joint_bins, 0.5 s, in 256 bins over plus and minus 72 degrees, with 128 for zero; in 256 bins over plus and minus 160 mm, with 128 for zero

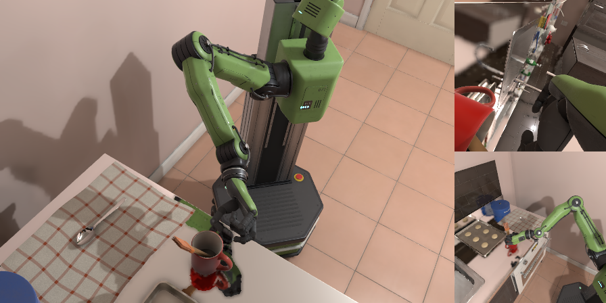R joints -18 133 114 -35 54, 614 -416 1056, 68 -70 -23, 72 69 2, 19, tips 17 23 107, 17 71 108, 6 43 74, -10 40 66. Torso joints 501. Camera 1118 -610 2000, -61 21 -76, 22 97 9

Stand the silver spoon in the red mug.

135 111 101 187 128 52 128 128 128 128 128 128 128 128 128 128 128 128 128
